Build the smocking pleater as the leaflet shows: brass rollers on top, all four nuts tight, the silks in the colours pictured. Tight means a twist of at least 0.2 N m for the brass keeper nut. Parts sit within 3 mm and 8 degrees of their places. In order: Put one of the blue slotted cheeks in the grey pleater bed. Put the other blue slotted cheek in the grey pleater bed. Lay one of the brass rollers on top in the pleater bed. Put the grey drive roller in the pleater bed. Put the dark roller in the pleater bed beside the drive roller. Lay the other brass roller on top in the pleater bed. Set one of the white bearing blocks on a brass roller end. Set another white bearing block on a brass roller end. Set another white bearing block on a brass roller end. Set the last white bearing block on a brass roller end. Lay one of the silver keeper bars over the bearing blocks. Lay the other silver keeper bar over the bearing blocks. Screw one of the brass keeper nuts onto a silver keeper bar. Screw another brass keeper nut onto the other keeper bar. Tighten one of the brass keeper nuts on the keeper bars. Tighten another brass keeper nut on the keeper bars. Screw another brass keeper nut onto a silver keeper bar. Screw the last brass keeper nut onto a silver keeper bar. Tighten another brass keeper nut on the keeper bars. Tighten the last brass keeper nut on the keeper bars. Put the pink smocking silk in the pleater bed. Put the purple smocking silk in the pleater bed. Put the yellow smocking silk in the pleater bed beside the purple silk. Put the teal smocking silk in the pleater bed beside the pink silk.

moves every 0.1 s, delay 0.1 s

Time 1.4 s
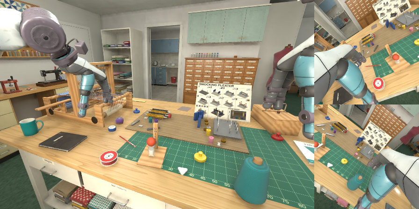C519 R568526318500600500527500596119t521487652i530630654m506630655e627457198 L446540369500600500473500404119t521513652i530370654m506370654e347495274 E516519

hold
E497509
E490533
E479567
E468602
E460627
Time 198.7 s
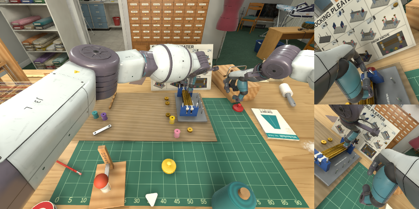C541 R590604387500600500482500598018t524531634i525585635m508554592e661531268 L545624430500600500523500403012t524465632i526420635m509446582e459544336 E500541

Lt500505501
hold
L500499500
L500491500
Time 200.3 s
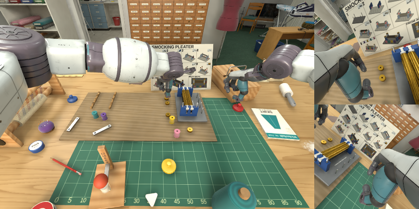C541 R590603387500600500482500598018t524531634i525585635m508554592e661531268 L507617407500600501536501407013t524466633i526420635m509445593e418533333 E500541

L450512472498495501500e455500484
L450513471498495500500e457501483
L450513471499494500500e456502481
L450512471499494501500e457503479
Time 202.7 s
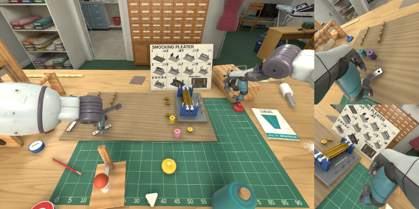C541 R590603387500600500482500598018t524531634i525585635m508554592e661531268 L430636363500600500561500421012t524465633i526419635m509445593e352538290 E500541

L499514501
L500512500
L500509500e502501503
L500504500
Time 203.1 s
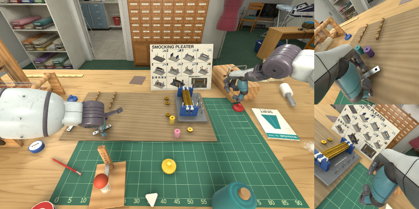C541 R590603387500600500482500598018t524531634i525585635m508554592e661531268 L430641363500600500561500421012t524465633i526419635m509445593e353542291 E500541

hold
hold
Lt500499500i500501501
Lt500495500i500504501
hold
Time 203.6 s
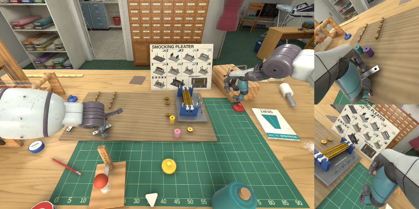C541 R590603386500600500482500598018t524531634i525585635m508554592e661531268 L430642363500600500561500421011t524465633i526420635m509445593e353541292 E500541

Li500505500
Li501505500
Lt500499500
Lt500503500i500501500
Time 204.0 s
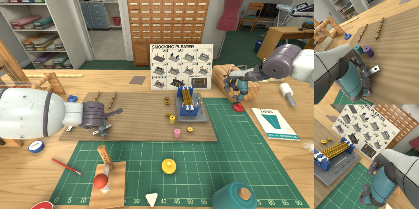C541 R590603386500600500482500598018t524531634i525585635m508554592e661531268 L430642363500600500561500421004t524460633i527426635m509445593e353541292 E500541

Lt500497498i500503498m500500498
Lt501492496i501508496m500501496
Lt501487494i502511494
Lt501489496m500500496
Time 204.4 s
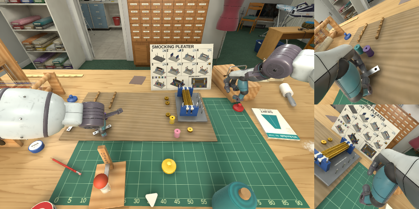C541 R590603386500600500482500598018t524531634i525585635m508554592e661531268 L430642363500600500561500421002t524459632i527428634m509446590e353541292 E500541

Lt501488496i502512495m500500496
Lm500500496
Lt502488495m500500496
Lm500500496
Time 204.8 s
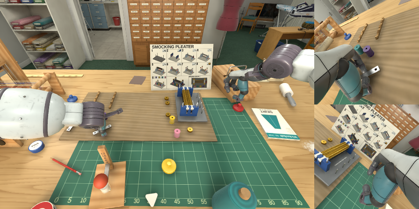C541 R590603386500600500482500598018t524531634i525585635m508554592e661531268 L430642363500600500561500421002t524459632i527428635m509446586e353541292 E500541

hold
R505500500 L500499500m500500496
R512500501 L500495500
R522500501 L501491500
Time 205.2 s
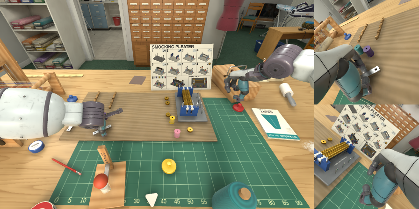C541 R591603386500600500482500598018t524531634i525585635m508554592e661531267 L430642363500600500561500421002t524459632i527428635m509446581e353541292 E500541

R530500500 L501488500i503512493m500499498
R532500499 L503484501500501500500
R526500500 L507477502
R516500500 L519475505500503500500e509487510
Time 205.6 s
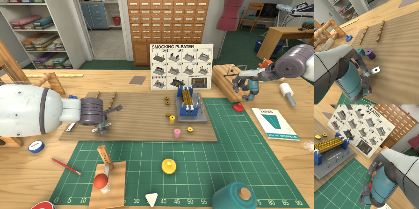C541 R602603387500600500482500598018t524531634i525585635m508554592e663533262 L431636363500600500560500420002t524459632i529428635m509445578e352539291 E500541

L535481508500506500500e519489522
L549486511500509501500e527491531
L555490512499510501500e532496534
L556488513500510500500e534494533
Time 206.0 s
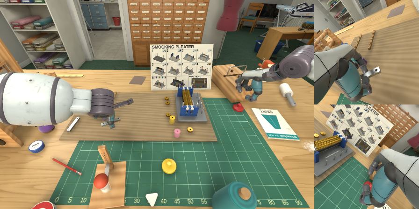C541 R605603387500600500482500598018t524531634i525585635m508554592e664534261 L445629367499600500553501415002t524459632i529428635m509445578e359536298 E500541

L555489512500509500500e536494532
L554488511500509500500e537494530
R500498500 L554487512500510499500e537493527
L555488512500510499500e536494525
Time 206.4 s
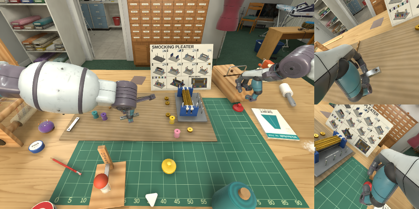C541 R604603387500600500482500598018t524531634i525585635m508554592e664534261 L467624372499600500542501409002t524459632i529428635m509445578e373533311 E500541

L555488513500510499500e538495524
L555487513500509500500e539495523
L554488512500509500500e539495521
L555487512501510499500e539495519
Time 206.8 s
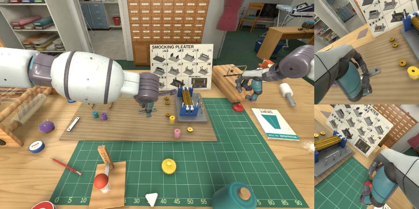C541 R605603387500600500482500598018t524531634i525585635m508554592e664533261 L490620377499600499529500404002t524459632i529428635m509445578e389531321 E500541

L554487512501510499500e539495517
L554488511500510499500e541498516
L554487512500510499500e540496514
L554488512500510499500e542497513
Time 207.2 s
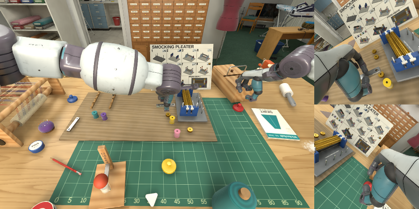C541 R605603387500600500482500598018t524531634i525585635m508554592e664534261 L512615381499600499515500401002t524459632i529428635m509445578e406529329 E500541

L555488512501509500500e541496511
L553489511501509499500e542500510
L548493510501508499500t503488495i501513493e536499507
L535501508500506499500
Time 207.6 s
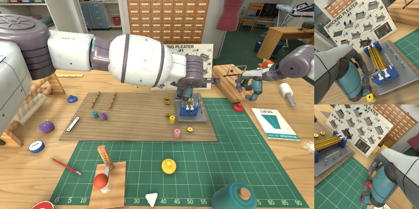C541 R604603387500600500482500598018t524531634i525585635m508554592e664533261 L533610386499600500503500400002t524459632i529428635m509445578e423527333 E500541

L520508505501504499500
L507512502
L500508501
hold
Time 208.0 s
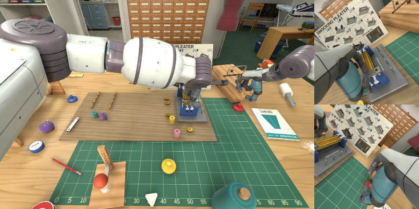C541 R605603387500600500482500598018t524531634i525585635m508554592e664533261 L541613388499600500498500400002t525459633i529428635m509445578e431530335 E500541

hold
hold
hold
L500500500
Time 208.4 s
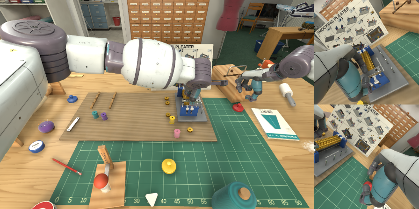C541 R605603387500600500482500598018t524531634i525585635m508554592e664534261 L541614388500600500498500400002t525459633i529428635m509445578e431531335 E500541

hold
L499501499500497500500
L499503499500495500500
L500505499500495500500
L500505500500496500500
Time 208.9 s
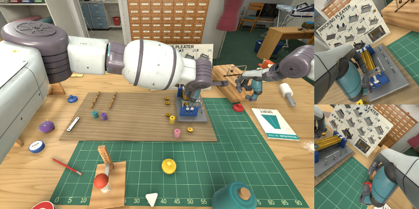C541 R605603387500600500482500598018t524531634i525585635m508554592e664534261 L541615388500600500502500400002t525459633i529428635m509445578e432531335 E500541

L500506500
L500506500
hold
L500501499
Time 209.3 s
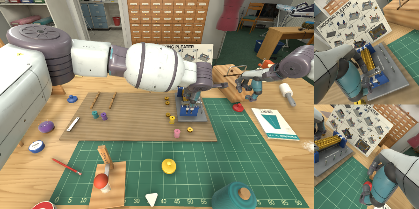C541 R605603387500600500482500598018t524531634i525585635m508554592e664534261 L541617388500600500505500400002t525459633i529428635m509445578e433533335 E500541

hold
hold
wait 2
L500506501t504488495
L499512501e503504501
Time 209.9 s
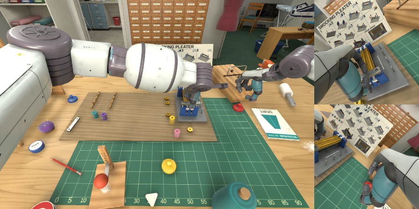C541 R605603387500600500482500598018t524531634i525585635m508554592e664534261 L541617387500600500505500400002t525459633i529428635m509445578e433533335 E500541

L499514500
L500510500
L501505500
hold
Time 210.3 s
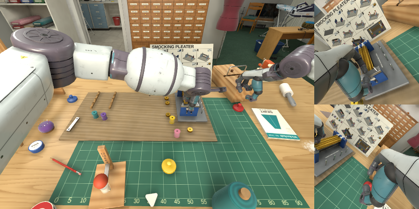C541 R605603387500600500482500598018t524531634i525585635m508554592e664533260 L541622387500600500505500400002t526459633i529428635m509445578e433535336 E500541

hold
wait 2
Rt500497504i500505506m500500505
Rt500486515i501519517m499504525
Rt502469519i503534518m498531551
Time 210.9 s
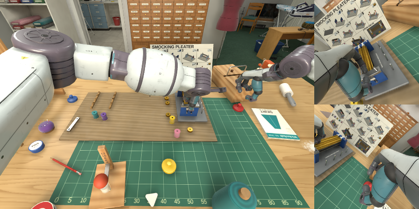C541 R605603387500600500482500598021t524529636i525588639m508554596e664533261 L541622388500600500505500400002t526459633i529428635m509445578e433535336 E500541

Rt500466514i504533511m500559553
Rt499470504i507523502m502569534
Rt496484499i506510499m502540512
Rt497492498i504504499m501523500
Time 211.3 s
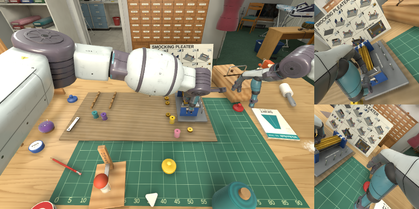C541 R605603387500600500482500598111t524491653i531627654m508617655e664533261 L541622388500600500505500400002t526459633i529428635m509445578e433535336 E500541

hold
hold
hold
hold
hold
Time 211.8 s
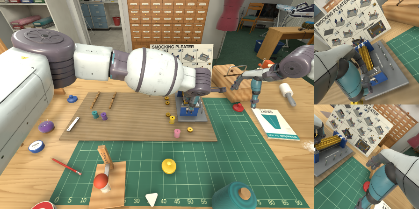C541 R605603387500600500482500598119t521486652i534630654m509630654e664533261 L541622388500600500505500400002t526459633i529428635m509445578e433535336 E500541

Le506487500
Le510474499
Le513466498
Le515469498
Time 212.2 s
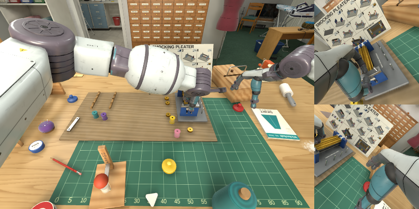C541 R605603387500600500482500598119t521486652i534630654m509630654e664534261 L541622388500600500505500400002t526459633i529428635m509445578e435530336 E500541

Le516469497
L500501500e514475497
Le509486498
hold
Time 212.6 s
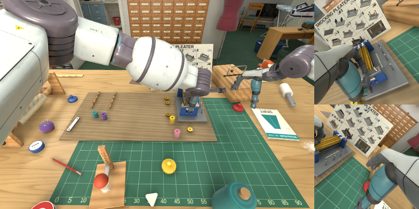C541 R605603387500600500482500598119t521486652i534630654m509630654e664533261 L541622388500600500505500400002t526459633i529428635m509445578e440518334 E500541

hold
hold
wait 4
Lt502491497i500510495
Lt501497499i500503498
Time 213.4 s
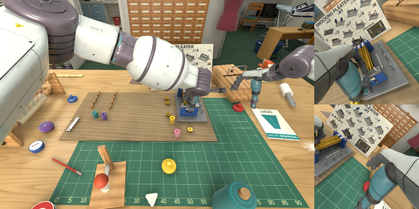C541 R605603387500600500482500598119t521486652i534630654m509630654e664534261 L541622388500600500505500400002t526459633i529428635m509445578e441517334 E500541

Lt500501500i501500500
Li501499500
Lt500501500
Li500499500
Lt501503500i500497500
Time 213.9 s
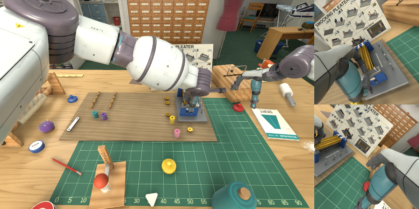C541 R605603387500600500482500598119t521486652i534630654m509630654e664534261 L541622388500600500505500400005t525461633i528427635m509445578e441517334 E500541

Lt500507500i499491500m500501504
Lt500509501i498490500m500501507
Lt499504500i498494500m500499509
R498500500t500507502i500496501m500497501 L500499500t499499500m500500508
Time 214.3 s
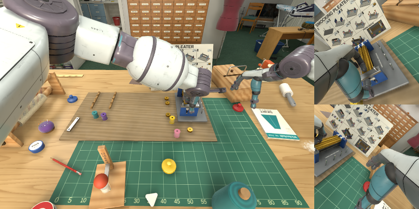C541 R605603387500600500482500598119t521486652i534630654m509630654e664534261 L541622388500600500505500400016t525468633i527418635m509446584e441517334 E500541

R491501497500497500500t500510502i500492501m500494501 L500491500i499500500m500500507e493503500
R482502493500493500500t500513501i500490500m500491500 L498482500499501500500m500501505e486505500
R469504489500488500500t500512500i500490500m500489500 L487477499499504500500e475500498
R459505485500484500500t500510500i500490500m500489500 L474478498500509500500e462491494
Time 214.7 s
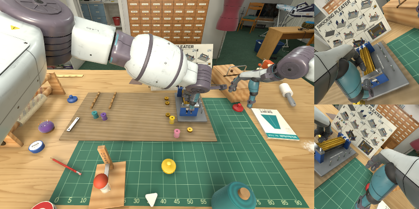C541 R600604385500600500476500597102t522498654i533619655m509623655e663533261 L540618387500600500504500400014t525466633i526417635m509446592e438518334 E500541

R453505482500482500500t500509500i500490500m500489500 L458487497500514500500e448489490
R450505481500481500500t500510500i500489500m500489500e495498511 L448499496500517500500e438493486
R449507480499480500500t500511500i500490500m500489500e493498514 L443507495499518500500e435500484
R448506481499480501500t500510500i500489500m500489500e492498517 L443506496499519499500e435500479
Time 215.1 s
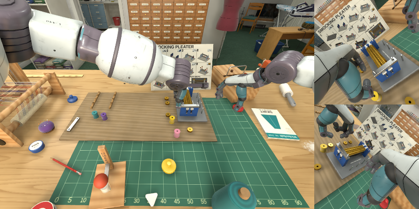C541 R581606378501600501452500588077t522510653i533606655m509609655e662534265 L523614386499600500484500401014t525466633i526417635m509446593e420515331 E500541

R449508480499480501500t500509500i500489500m500489500e491500519 L443507496499519500500e437501476
R449507481500480501500t500509500i500489500m500489500e489500521 L444506496499519500500e441499474
R449508480500479501500t500509500i500489500m500489500e488501524 L444506495499519500500e446498471
R449509480499480500500t500509500i500489500m500489500e486502525 L444506495499519499500e449498471
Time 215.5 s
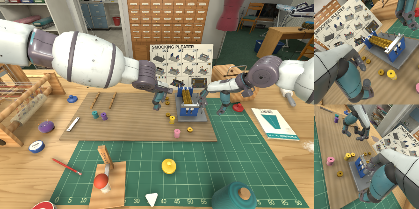C541 R560609370500600501429500571051t522522654i533593655m509595655e659533272 L501616384499600500459499409014t525466633i526417635m509446593e395515322 E500541

R455516483499482500500t500509500i500495500m500495500e485504525 L444505496499518499500e449504469
R462526487499485501500t500503500i500496500m500495500e486508524 L443507495499518499500e451512467
R476534492500490501500t500504500m500496500 L444507496499518500500
R488536496t500502499m500498499 L446507496499518500500
